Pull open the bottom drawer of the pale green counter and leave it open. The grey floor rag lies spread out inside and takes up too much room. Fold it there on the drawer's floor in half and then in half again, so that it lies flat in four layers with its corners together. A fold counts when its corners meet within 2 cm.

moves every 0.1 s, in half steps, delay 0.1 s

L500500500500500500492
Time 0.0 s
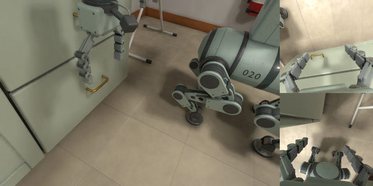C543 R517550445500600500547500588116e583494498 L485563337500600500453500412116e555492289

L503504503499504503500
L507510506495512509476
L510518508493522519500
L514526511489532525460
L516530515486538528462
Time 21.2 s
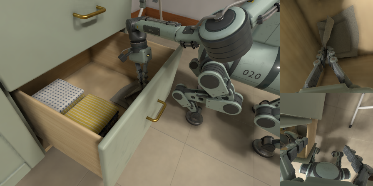C543 R517549445500600500547500588116e583494498 L517613384521596480429529564005e548530327

hold
hold
hold
hold
hold
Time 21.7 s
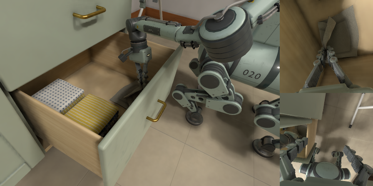C543 R517550445500600500547500588116e583494498 L517613384521596480429529564005e548530327

hold
hold
hold
hold
hold
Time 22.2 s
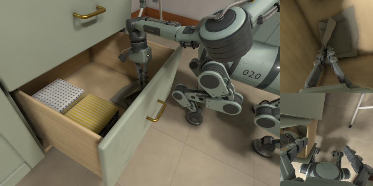C543 R517550445500600500547500588116e583494498 L517613384521596480429529564005e548530327

hold
hold
hold
hold
L495496502500500504500
L487492506498500510500
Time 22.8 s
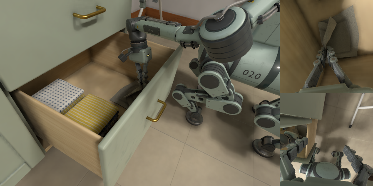C543 R517550445500600500547500588116e583494498 L516612384520596480428528564005e548530327

L482490508496500515500
L476492511497500517500
L468498512497502517500
L462502513498504516500
L464504512499502513500
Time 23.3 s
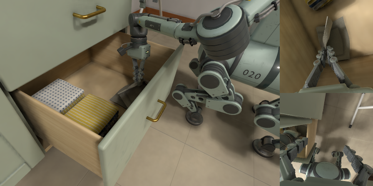C543 R517550445500600500547500588116e583494498 L509611387505597477425519564005e546530330

L469506510499502512500
L483504506
hold
hold
hold
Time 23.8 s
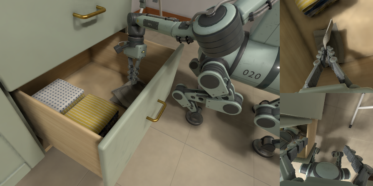C543 R517550445500600500547500588116e583494498 L505612389500597476425516564005e545530332

hold
hold
hold
hold
hold
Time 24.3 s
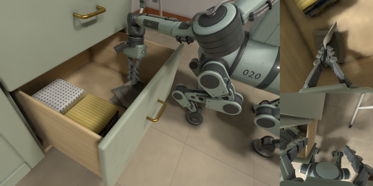C543 R517550445500600500547500588116e583494498 L505612389500597476425516564005e545530332

hold
hold
hold
hold
hold
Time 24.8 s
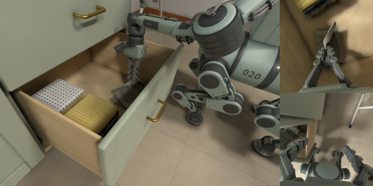C543 R517550445500600500547500588116e583494498 L505612389500597476425516564005e545530332

hold
hold
hold
hold
hold
